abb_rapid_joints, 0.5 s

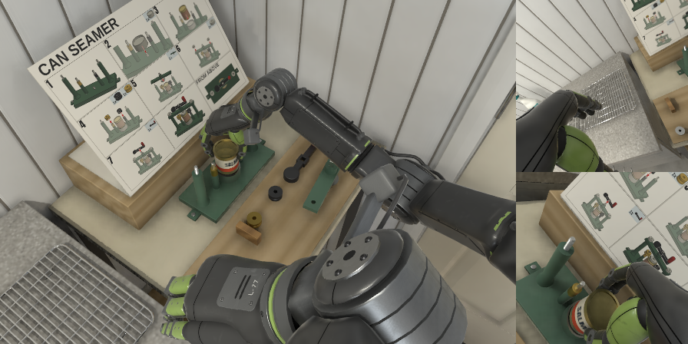R joints 36 34 2 65 42 -71 -25, 590 -456 98, 0 0 -100, 99 15 0, 46, tips 15 16 124, 24 76 125, 6 77 125, -10 43 56, -22 42 51. L joints 128 9 -91 114 -90 89 -75, 357 -56 396, 0 0 -100, -100 0 0, 96, tips 15 12 123, 21 -106 124, 4 -106 125, -13 -107 122, -28 -104 102. Torso joints 477. Base. Camera 285 63 825, 24 -55 -80, -92 -39 -1
T_ROB_R: MoveAbsJ [36.4,34.1,1.7,64.8,41.8,-71.3,-24.7], vmax, fine, tool0;
T_ROB_R: g_MoveTo 45.8;
T_ROB_R: Set_thumb [15.4,15.8,124.3];
T_ROB_R: Set_index [23.9,76.4,125.1];
T_ROB_R: Set_middle [6.0,76.7,125.1];
T_ROB_R: Set_ring [-10.0,43.3,55.8];
T_ROB_R: Set_little [-21.8,41.6,50.9];
T_ROB_L: MoveAbsJ [127.8,9.2,-90.7,113.7,-89.5,89.2,-75.5], vmax, fine, tool0;
T_ROB_L: g_MoveTo 96.0;
T_ROB_L: Set_thumb [15.1,12.0,123.1];
T_ROB_L: Set_index [21.1,-105.6,124.2];
T_ROB_L: Set_middle [4.0,-106.2,125.3];
T_ROB_L: Set_ring [-12.6,-106.9,121.5];
T_ROB_L: Set_little [-28.1,-104.4,102.2];
Set_torso [476.5];
Set_base [0.0,0.0,0.0];

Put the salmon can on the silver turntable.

T_ROB_R: MoveAbsJ [36.2,33.7,1.5,63.3,41.7,-69.9,-25.4], vmax, fine, tool0;
T_ROB_R: g_MoveTo 30.8;
T_ROB_R: Set_thumb [16.5,36.8,120.4];
T_ROB_R: Set_index [22.6,66.0,123.3];
T_ROB_R: Set_middle [6.0,65.4,122.1];
T_ROB_R: Set_ring [-10.1,43.6,55.6];
T_ROB_R: Set_little [-21.4,41.6,50.8];
Set_base [0.1,0.1,0.0];
